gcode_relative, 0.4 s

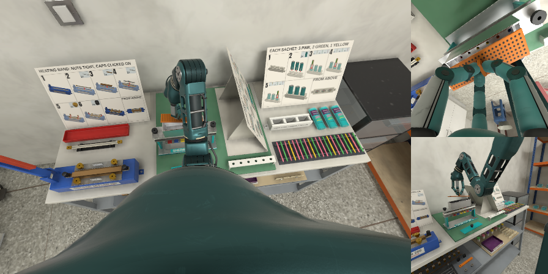R 508 36 247, -8 7 -99, -87 -49 4, 3, tips 0 -7 151, 12 7 153, -7 4 151. Base. Head -7 62. Camera 95 -7 823, 47 -6 -88, -12 -99 0

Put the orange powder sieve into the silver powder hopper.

G91 G1 X0.6 Y0.4 Z-7.6 A-0.2 B0.1 C-0.1 S0.0
M100 (middle) -0.1 1.1 0.7
